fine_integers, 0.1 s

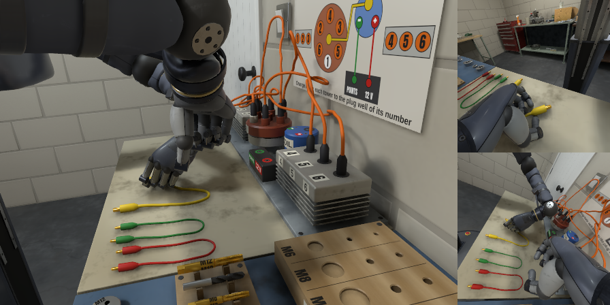R 392 -308 144, -17 6 -98, 34 94 0, 12, tips 18 28 107, 17 66 108, 7 43 74, -10 40 66, -22 39 60. L 323 -63 4, -39 29 -87, 66 75 -4, 11, tips 17 -28 107, 18 -66 107, 6 -43 74, -10 -40 67, -21 -39 60. Base. Camera 372 -721 321, 18 91 -37, 98 -21 -6
39173,-30764,14447,-5151,-29195,-446,1174,1757,2810,10662,1729,6633,10788,654,4334,7430,-957,4047,6601,-2156,3925,5963,32254,-6344,405,-9397,-24776,-1952,1109,1732,-2839,10684,1761,-6558,10746,617,-4339,7450,-1001,-4019,6653,-2144,-3883,6012,0,0,0

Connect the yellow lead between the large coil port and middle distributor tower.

39179,-30766,14446,-5151,-29195,-447,1168,1752,2815,10666,1736,6608,10810,653,4339,7445,-959,4059,6574,-2136,3912,5978,32269,-6362,-309,-9413,-24792,-1954,1097,1734,-2832,10685,1758,-6554,10737,615,-4345,7465,-1006,-4021,6662,-2124,-3884,6019,1,0,-1
